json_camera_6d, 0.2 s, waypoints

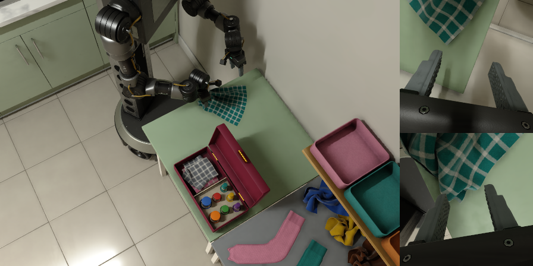R 19 -157 1920, 10 40 91, 43 81 -40, 45. L 185 -316 1956, 16 53 83, -55 -65 52, 60. Base. Camera 1753, 3 -40 -91
{"right": {"position": [0.019, -0.157, 1.920], "rotation": [0.897, -0.433, 0.089, 0.430, 0.808, -0.404], "gripper": 0.045}, "left": {"position": [0.185, -0.316, 1.956], "rotation": [-0.822, 0.539, -0.187, -0.547, -0.653, 0.523], "gripper": 0.060}, "base": [0.000, 0.000, 0.000]}

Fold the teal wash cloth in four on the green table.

{"right": {"position": [0.061, -0.143, 1.897], "rotation": [0.808, -0.549, 0.213, 0.589, 0.736, -0.334], "gripper": 0.055}, "left": {"position": [0.196, -0.294, 1.963], "rotation": [-0.577, 0.751, -0.321, -0.811, -0.483, 0.330], "gripper": 0.060}, "base": [0.000, 0.000, 0.000]}
